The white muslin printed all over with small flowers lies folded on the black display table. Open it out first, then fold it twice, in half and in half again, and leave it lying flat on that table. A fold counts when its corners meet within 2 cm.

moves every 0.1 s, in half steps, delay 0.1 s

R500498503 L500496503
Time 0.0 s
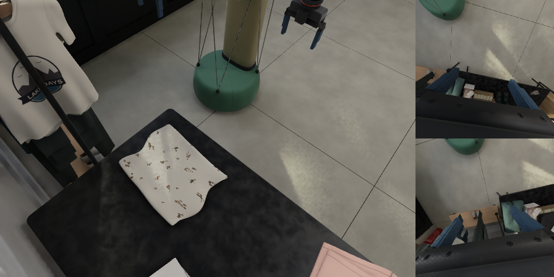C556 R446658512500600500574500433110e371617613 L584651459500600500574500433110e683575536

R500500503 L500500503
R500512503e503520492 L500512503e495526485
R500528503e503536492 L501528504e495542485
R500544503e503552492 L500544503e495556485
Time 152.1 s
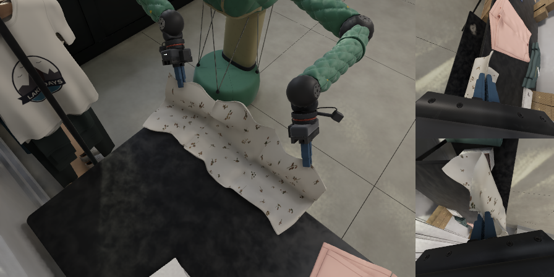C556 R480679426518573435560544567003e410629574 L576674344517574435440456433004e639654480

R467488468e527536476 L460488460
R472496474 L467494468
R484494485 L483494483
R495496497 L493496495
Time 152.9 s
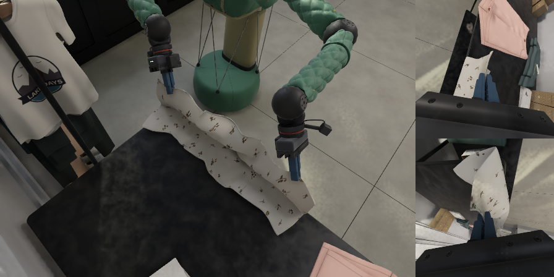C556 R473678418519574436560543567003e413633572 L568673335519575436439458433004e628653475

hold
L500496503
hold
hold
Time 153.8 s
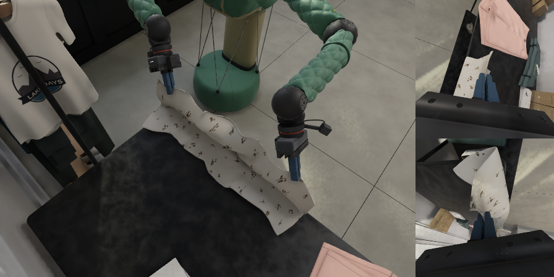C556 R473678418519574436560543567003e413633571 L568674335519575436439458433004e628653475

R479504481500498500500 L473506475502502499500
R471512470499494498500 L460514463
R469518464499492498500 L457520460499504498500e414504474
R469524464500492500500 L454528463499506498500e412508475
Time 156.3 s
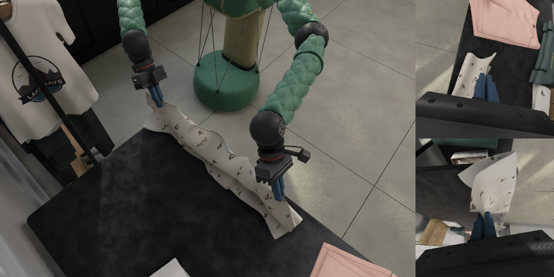C556 R466681410535580452562519576003e424645563 L559678325530581450432482429003e598649467

R528460545529506475500e535492485 L542450543526494475500
R531468545530506474500e537500484 L541462547526496475500
R535480544529504475500 L541478547526498475500
R535494541526502478500 L542494546524498476500
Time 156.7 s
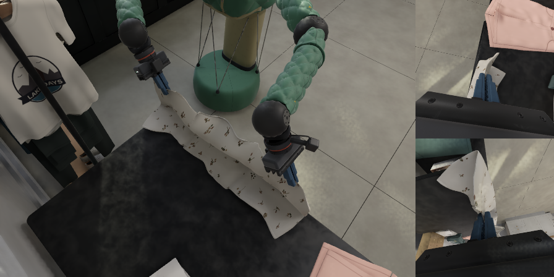C556 R472675419547582466566493574003e424642563 L567671333545582465433506426003e597644467

R534508539524500479500 L535506544524498476500
R530514538524500479500 L534516542523500478500e473506497
R526520533521500479500 L529522536521500482500
R519522525518500481500 L523524530518500484500
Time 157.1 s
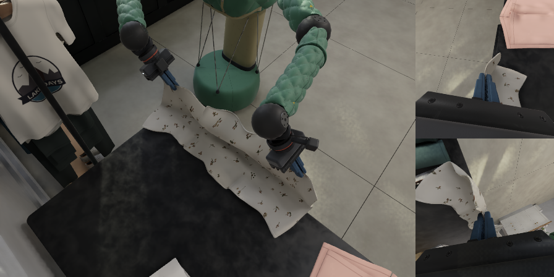C556 R478678425558578479564471571003e424648563 L574675341557579478435527429003e599644468

R514522519517500486500 L514528522517500486500
R510524515517500486500 L512528516515500487500
R506514510511500491500 L506516510
L501502507
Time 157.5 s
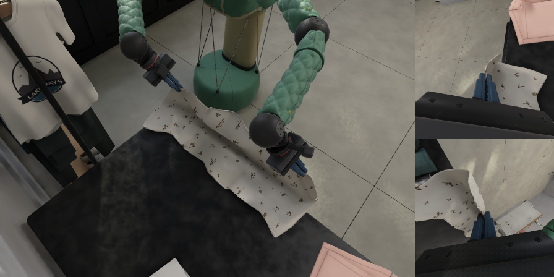C556 R481683428565574487561458568003e426653561 L577681343564576485438539432003e597647467

hold
hold
R500496503
L500498503502500499500
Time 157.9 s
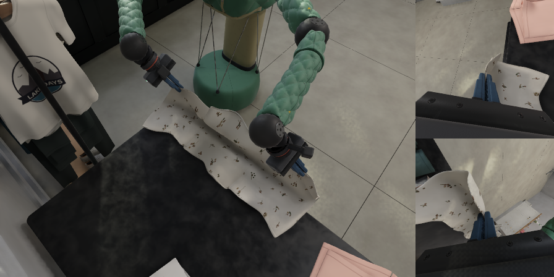C556 R481683428565575487561458568003e426653561 L577680344563576485438539432003e598646467

hold
hold
hold
R500494506
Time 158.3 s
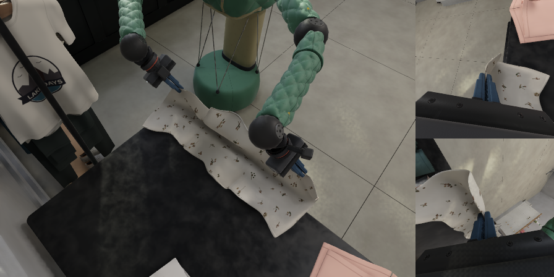C556 R481683428565575487561458567003e426653561 L577681344564576486438540432003e597647467

L500494506
hold
hold
hold
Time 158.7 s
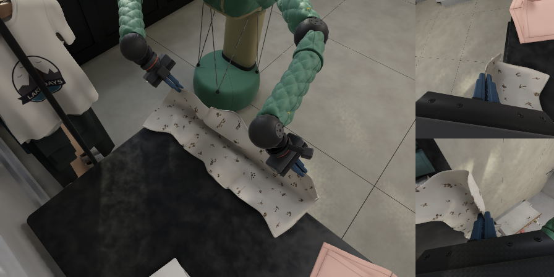C556 R481683428565575487561458567003e426653561 L577681344564576486438539432003e597647467

hold
R487494491493500504500e537494484 L485494489492500507500
R472494477488500510500 L472494474483498514500
R464494470483500514500 L463496463479500518500
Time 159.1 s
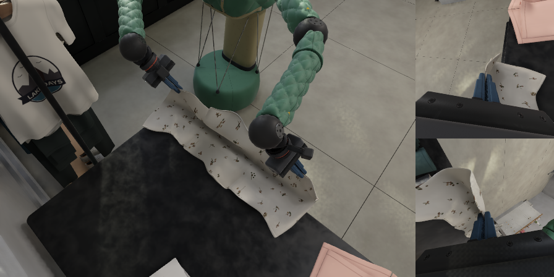C556 R478683425563576484562463569003e427651561 L574680341560578482437533430003e594646467

R467502471480502517500 L466500464477500520500
R467506468477502520500 L462504462474500522500
R467510468477500522500 L460508463473500524500
R467514468476500524500 L460516460471500525500
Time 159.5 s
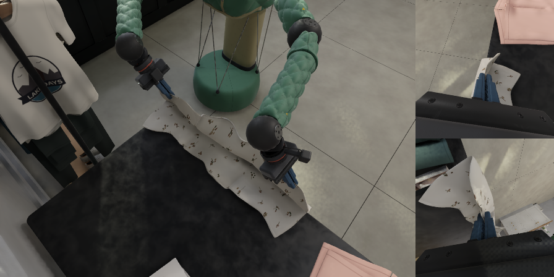C556 R471685418553580473566481573003e429649560 L566682332549582469434512426003e591647466

R468518469476500521500 L462520462473500524500
R469524471477502520500 L463526463474502522500
R469528471479502518500e535514483 L463528466474502522500
R475528474480500517500 L465534469477500520500e456532495
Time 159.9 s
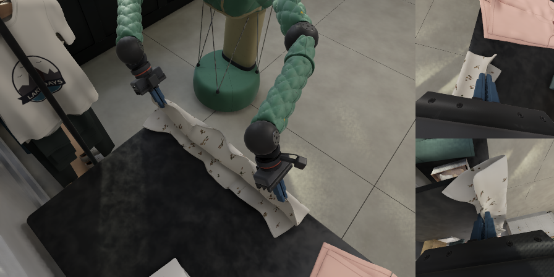C556 R465690411542582460567502574003e429650560 L558688323536582455433488426003e589652466

R475528477482500516500 L468536472479500518500e452532497
R477528480483500514500 L471536475480500517500e452530499
R480534486485500513500 L476540481483500514500e455534500
R489514491489500509500 L482522489489500512500
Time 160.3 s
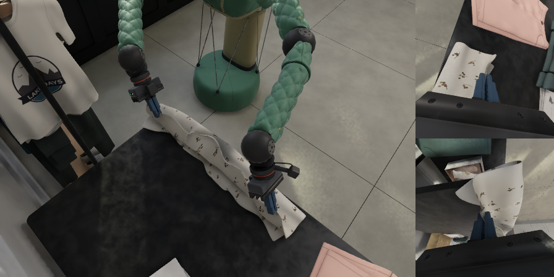C556 R460697405534580451566517573003e429652560 L552697317527579444436471429003e588656466

hold
hold
R501496507
hold
